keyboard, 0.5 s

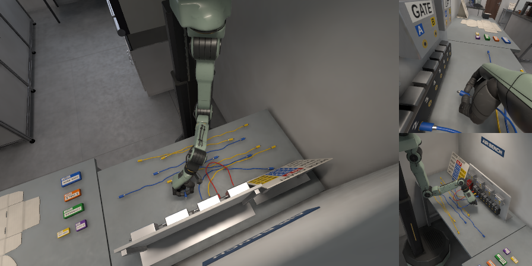R -86 1036 201, 22 89 -39, -97 17 -15, 0, tips 22 44 128, 25 68 131, 8 54 76, -13 52 67. Base. Camera 1968, -1 87 48, 100 1 0

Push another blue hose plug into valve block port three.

> d33 f14 s22 k1 q13 l2 thumb 1 2 -2 index 1 -2 -2
